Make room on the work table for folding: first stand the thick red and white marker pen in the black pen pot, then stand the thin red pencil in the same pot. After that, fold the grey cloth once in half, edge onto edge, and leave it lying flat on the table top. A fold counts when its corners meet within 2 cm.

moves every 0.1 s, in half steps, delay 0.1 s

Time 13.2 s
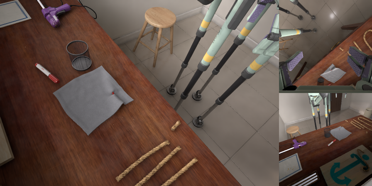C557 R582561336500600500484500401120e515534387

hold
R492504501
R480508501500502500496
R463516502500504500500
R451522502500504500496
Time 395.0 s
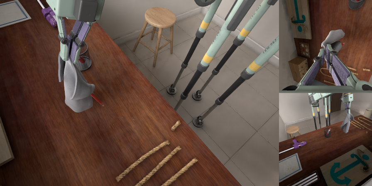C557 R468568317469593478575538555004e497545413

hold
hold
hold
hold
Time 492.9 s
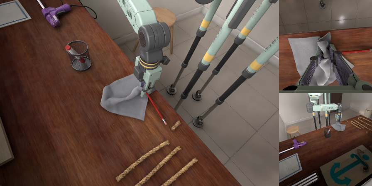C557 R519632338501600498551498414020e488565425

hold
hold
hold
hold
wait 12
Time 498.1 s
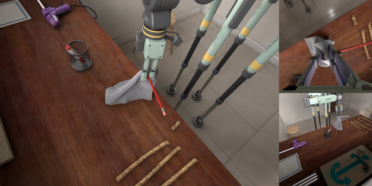C557 R518604337501599488507488401020e491550431

R497464506498530500500
R497466506500530500500
R501466508500528500500e506486501
R502468510502528502500e500500498
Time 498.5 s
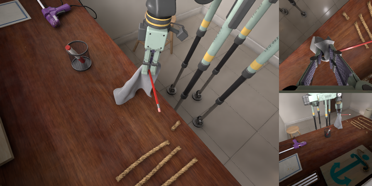C557 R519597338499599487488487402019e492545432

R502468510502528500500
R504470513502530500500
R508470513502528500500
R508472513502524500500e502494500
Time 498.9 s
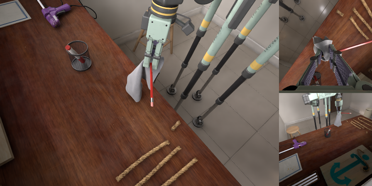C557 R521590339496599487469487406019e494542432

R506476513500522500500e495512495
R502484512500518500500
R502488510502514500500
R503492509
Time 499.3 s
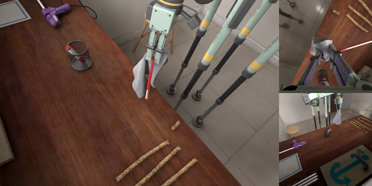C557 R522586340494599487457486411019e493543431

R501498506502504500500
R499500506
hold
hold
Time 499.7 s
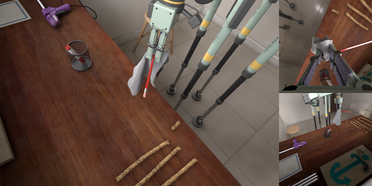C557 R522585340494599488455487412019e494542431

hold
hold
hold
hold
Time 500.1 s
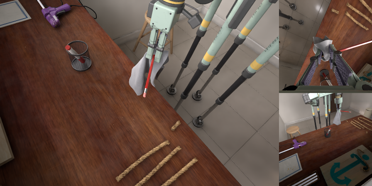C557 R522585340494599488455487412019e494542431

hold
hold
hold
hold
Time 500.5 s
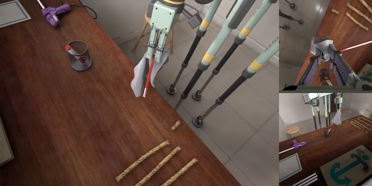C557 R522585340494599488455487412019e494542431

hold
hold
hold
hold
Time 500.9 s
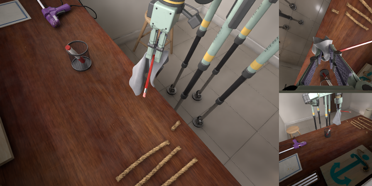C557 R522585340494599488455487412019e494542431

hold
hold
hold
hold
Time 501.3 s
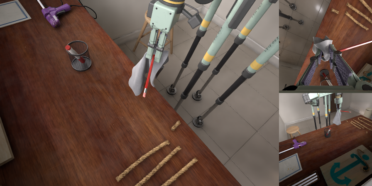C557 R522585340494599488455487412019e494542431

hold
hold
hold
hold
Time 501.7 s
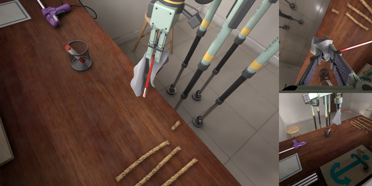C557 R522585340494599488455487412019e494542431

hold
hold
hold
hold
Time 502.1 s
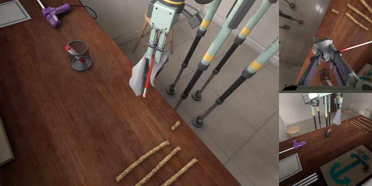C557 R522585340494599488455487412019e494542431

hold
hold
hold
hold
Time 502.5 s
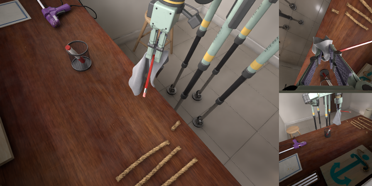C557 R522585340494599488455487412019e494542431

hold
hold
hold
hold
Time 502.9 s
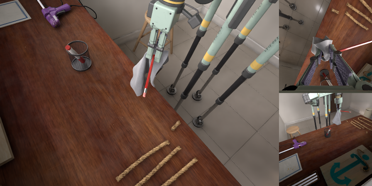C557 R522585340494599488455487412019e494542431

hold
hold
hold
hold
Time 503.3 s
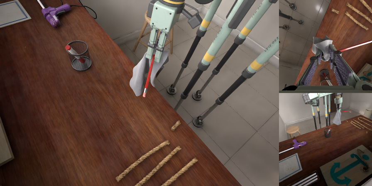C557 R522585340494599488455487412019e494542431

hold
hold
hold
hold
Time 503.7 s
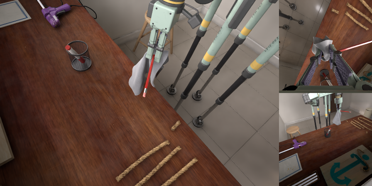C557 R522585340494599488455487412019e494542431

hold
hold
hold
hold
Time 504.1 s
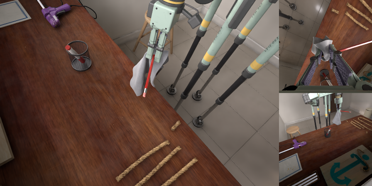C557 R522585340494599488455487412019e494542431

R507498509500504500500
R514500514500506500500
R521500521502510500500
R527500524502512500500
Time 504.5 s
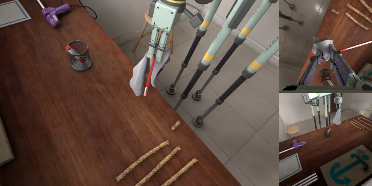C557 R524585342493599488453486413019e494541432

R532502527502514500500
R536502532502516498500e502494510
R536502532500518498500e495510503
R534504530500518500500e492518497
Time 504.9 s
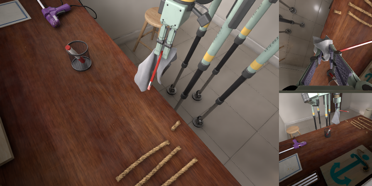C557 R531586347492599489444486418019e494540433

R534504530502516500500
R534504530502516498500
R530504527502518498500
R531508525502516500500
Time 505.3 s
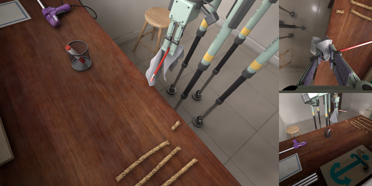C557 R537587352491599489434486426019e495540434

R531512523502514500500
R529514523500512498500e500500498
R527522522500510498500e491522493
R524530518500510500515e486534484
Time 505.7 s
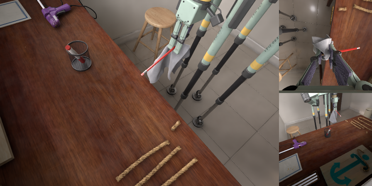C557 R543590356490599491427486433016e494540433

R520536515502510500500
R518540515502510498497
R515540510500508500500
R511542508500508500491
